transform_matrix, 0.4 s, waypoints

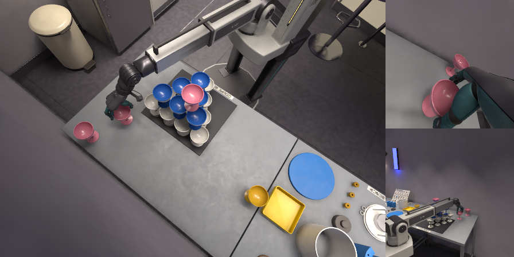R 904 118 97, 0 0 -100, 100 3 0, 90, tips 15 -4 123, 24 101 120, 6 101 123, -9 31 77, -18 32 69. Base. Camera 859 621 981, -22 -27 -94, -85 52 5
matrix: -0.028 1.000 -0.003 0.904 1.000 0.028 0.003 0.118 0.003 -0.003 -1.000 0.097; gripper: 0.090; thumb: 0.015 -0.004 0.123; index: 0.024 0.101 0.120; middle: 0.006 0.101 0.123; ring: -0.009 0.031 0.077; little: -0.018 0.032 0.069
base: 0.000 0.000 0.000

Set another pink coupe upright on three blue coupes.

matrix: -0.028 1.000 -0.003 0.904 1.000 0.028 0.002 0.118 0.002 -0.003 -1.000 0.095; gripper: 0.082; thumb: 0.015 -0.004 0.122; middle: 0.006 0.094 0.123; ring: -0.008 0.031 0.078; little: -0.018 0.032 0.071
